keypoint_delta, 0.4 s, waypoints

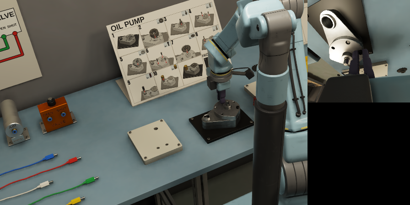R 117 899 1134, 0 100 1, -29 -1 96, 9. Camera 972, -7 61 79, 99 12 0

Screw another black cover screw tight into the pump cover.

R495501501482500509522500488
